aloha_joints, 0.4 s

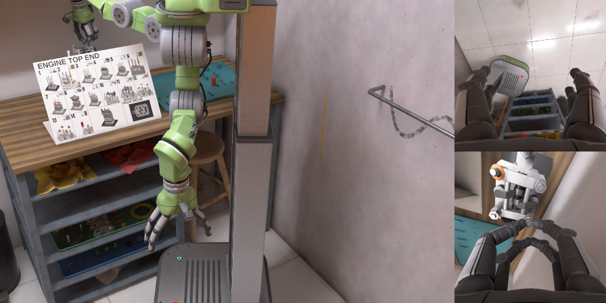R joints 39 46 36 26 41 -137 48, 521 -608 1030, -10 -14 -99, 78 -63 1, 6, tips 19 -13 145, 18 9 146, -18 5 145, -18 -4 145. L joints 87 -63 94 75 129 136 -117, 97 467 924, 0 0 -100, 93 37 0, 126, tips 18 74 147, 18 -74 147, -18 -74 147, -18 74 147. Torso joints 737. Base. Camera 22 1412 1782, -4 -84 -54, -100 3 2
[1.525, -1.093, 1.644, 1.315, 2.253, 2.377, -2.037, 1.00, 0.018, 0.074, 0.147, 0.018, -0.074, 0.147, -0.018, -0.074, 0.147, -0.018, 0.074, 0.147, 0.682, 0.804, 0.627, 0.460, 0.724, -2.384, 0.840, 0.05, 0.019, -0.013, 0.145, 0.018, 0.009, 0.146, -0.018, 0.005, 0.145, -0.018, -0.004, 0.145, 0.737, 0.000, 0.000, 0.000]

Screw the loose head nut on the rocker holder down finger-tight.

[1.528, -1.090, 1.644, 1.311, 2.253, 2.377, -2.039, 1.00, 0.018, 0.074, 0.147, 0.018, -0.074, 0.147, -0.018, -0.074, 0.147, -0.018, 0.074, 0.147, 0.698, 0.979, 0.639, 0.097, 0.734, -2.317, 1.660, 0.00, 0.019, 0.010, 0.132, 0.017, -0.030, 0.118, -0.018, -0.031, 0.118, -0.018, 0.031, 0.117, 0.737, 0.000, 0.000, 0.000]
